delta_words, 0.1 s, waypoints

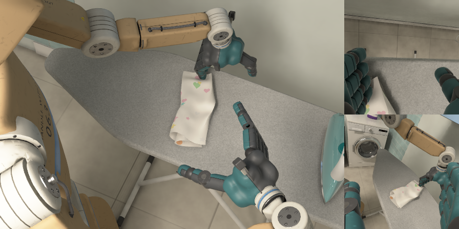R 157 1035 534, -48 34 81, 74 -34 58, 156, tips 0 -96 181, 43 93 184, 14 93 184, -14 93 184, -43 93 184. L 244 1298 957, 26 95 18, 93 -19 -32, 128, tips 0 79 180, 43 -75 184, 14 -75 184, -14 -75 184, -43 -75 184. Camera 2240, 4 86 51, 100 -5 0

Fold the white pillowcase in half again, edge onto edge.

R right 0 tipaway 0t500500500i500500500m500500500r500500500l500500500 L right 6 tipaway 0 open 1t500499500i500500500m500500500r500500500l500500500
